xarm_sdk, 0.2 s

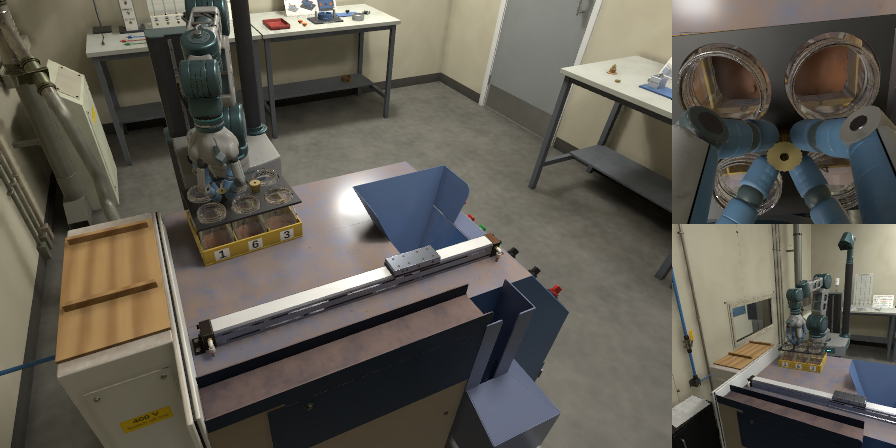R 445 -36 135, -1 0 -100, -72 -69 0, 19, tips 0 -19 156, 20 0 156, 0 19 157, -19 0 156. Base. Camera 1316 -132 696, -72 32 -62, 40 92 1
arm.set_servo_cartesian([444.6, -36.0, 134.9, 179.8, 0.4, -46.2])
arm.set_gripper_position(103)
arm.move_thumb(0.0, -19.2, 156.4)
arm.move_index(19.5, 0.0, 156.4)
arm.move_middle(0.0, 19.3, 156.6)
arm.move_ring(-19.0, 0.0, 156.2)
base.move(0.0, 0.0, 0.0)

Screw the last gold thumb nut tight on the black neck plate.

arm.set_servo_cartesian([445.3, -35.3, 135.8, 179.8, 0.4, -75.7])
arm.set_gripper_position(25)
arm.move_thumb(0.0, -15.2, 154.4)
arm.move_index(10.5, -1.0, 152.4)
arm.move_middle(0.0, 10.3, 152.6)
arm.move_ring(-11.0, -1.0, 152.2)
base.move(-0.1, 0.0, 0.0)
